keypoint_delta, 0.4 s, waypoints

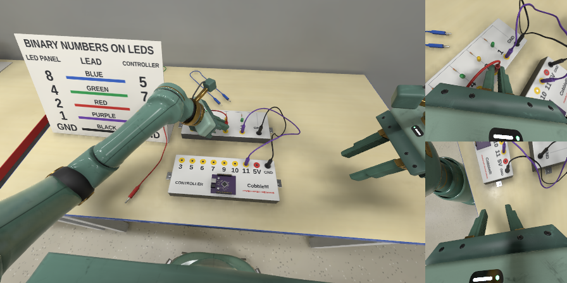R 282 302 150, -35 94 3, 9 0 100, 40. L 34 416 344, 65 70 28, 40 0 -92, 9. Base. Head 5 56. Camera 485, 0 83 56, 100 0 0

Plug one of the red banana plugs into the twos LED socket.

R500500500 L500510499495502509502501492 B500500500
